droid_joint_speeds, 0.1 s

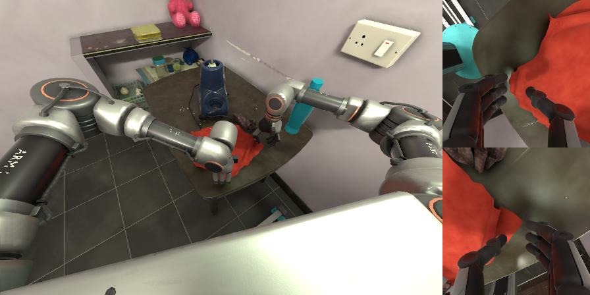R joints 66 56 -74 100 -104 88 -35, 508 -307 53, 0 0 -100, -23 -97 0, 31, tips 0 -25 145, 23 24 147, 0 24 147, -23 23 147. L joints 91 1 -111 117 81 -71 -78, 390 -80 41, 0 0 -100, 97 -26 0, 31, tips 0 26 145, 23 -24 146, 0 -23 146, -23 -23 146. Torso joints 595. Base. Head -12 53. Camera 122 -16 596, 58 -13 -80, -21 -98 0

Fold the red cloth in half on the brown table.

[-0.10, -0.09, -0.04, -0.21, -0.09, -0.15, -0.10, 0.75, 0.000, 0.000, 0.000, 0.000, 0.000, 0.000, 0.000, 0.000, 0.000, 0.000, 0.000, 0.000, -0.10, -0.03, -0.09, -0.07, -0.12, 0.04, 0.00, 0.75, 0.000, 0.000, 0.000, 0.000, 0.000, 0.000, 0.000, 0.000, 0.000, 0.000, 0.000, 0.000, 0.000, 0.000, 0.000, 0.00, 0.00, 0.00]
